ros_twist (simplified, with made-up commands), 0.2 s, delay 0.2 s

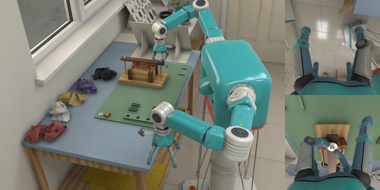R 323 -470 167, 0 0 -100, 92 38 0, 19, tips 0 -18 112, 86 0 117, 0 14 111, -84 0 118. L 384 397 217, 0 0 -100, 51 -86 0, 126, tips 0 73 123, 73 0 123, 0 -73 123, -73 0 123. Base. Camera 460 1419 1224, -1 -82 -57, -100 5 -6

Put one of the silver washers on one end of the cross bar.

right_twist: {linear: {x: 0.000, y: 0.000, z: 0.000}, angular: {x: 0.00, y: 0.00, z: 0.00}}
right_gripper: {position: 0.025}
right_thumb: {thumb_x: 0.000, thumb_y: -0.011, thumb_z: 0.001}
right_index: {index_x: 0.000, index_y: 0.000, index_z: 0.000}
right_middle: {middle_x: 0.000, middle_y: 0.015, middle_z: 0.000}
right_ring: {ring_x: 0.005, ring_y: 0.000, ring_z: -0.002}
left_twist: {linear: {x: 0.000, y: 0.000, z: 0.000}, angular: {x: 0.00, y: 0.00, z: 0.00}}
left_gripper: {position: 0.126}
left_thumb: {thumb_x: 0.000, thumb_y: 0.000, thumb_z: 0.000}
left_index: {index_x: 0.000, index_y: 0.000, index_z: 0.000}
left_middle: {middle_x: 0.000, middle_y: 0.000, middle_z: 0.000}
left_ring: {ring_x: 0.000, ring_y: 0.000, ring_z: 0.000}
cmd_vel: {linear: {x: 0.000, y: 0.000}, angular: {z: 0.00}}
